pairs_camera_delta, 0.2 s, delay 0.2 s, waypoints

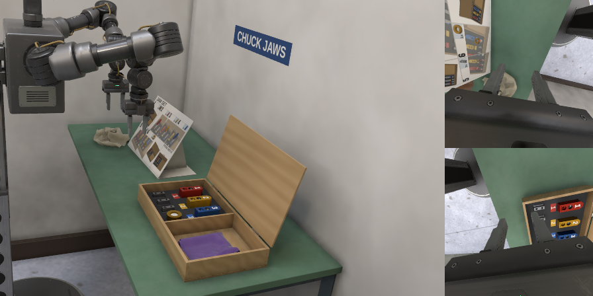R -328 -66 1751, -11 93 35, 89 -6 45, 45. L -488 -187 2073, -11 93 36, -89 7 -45, 50. Base. Camera 880, 12 -93 -35

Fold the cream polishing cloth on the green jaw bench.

R: position x=+0 y=+0 z=+0 rotation rx=-0.1 ry=-0.6 rz=+0.2 | L: position x=-2 y=+8 z=+35 rotation rx=+1.3 ry=-10.1 rz=-3.7 grip=+10 | base forward=+0 left=+0 turn_left=+0.0
